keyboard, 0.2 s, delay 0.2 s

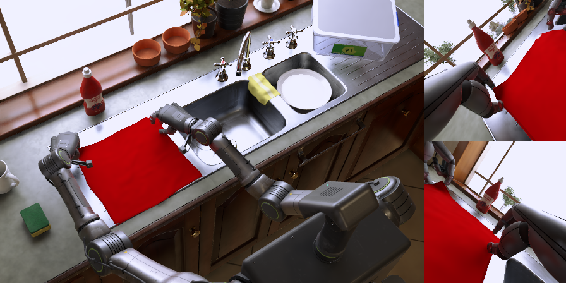R -147 1487 1150, -44 84 32, -67 -54 50, 14, tips 18 34 148, 18 78 149, 8 52 89, -12 48 79, -26 46 71. L -422 1489 1020, -1 97 24, 6 24 -97, 14, tips 18 -33 148, 18 -78 149, 7 -52 88, -12 -48 78, -26 -46 71. Camera 1675, 3 81 59, 100 -4 0

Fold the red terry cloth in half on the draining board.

R> d9 r28 s13 k2 q4 l3 z11 L> d8 r29 s12 k1 e3 z11
